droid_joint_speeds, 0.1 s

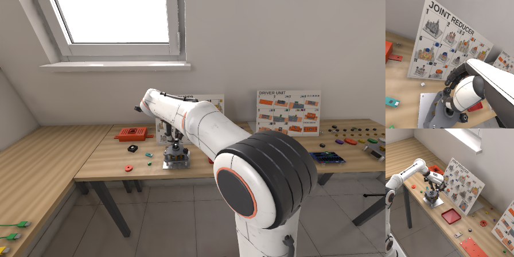R joints -30 12 91 -57 73 53, 636 214 118, 0 0 -100, 86 -51 0, 34, tips 21 39 177, 34 94 178, 9 94 178, -14 57 94, -31 55 85. Torso joints 280. Base. Camera 30 153 586, 83 -4 -56, -5 -100 0

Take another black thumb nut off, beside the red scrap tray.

[0.00, 0.00, 0.00, 0.00, 0.00, 0.00, 0.82, 0.000, 0.012, 0.000, 0.000, -0.015, 0.000, 0.000, -0.010, 0.000, 0.000, 0.000, 0.000, 0.000, 0.000, 0.000, 0.000, 0.000, 0.000, 0.00]
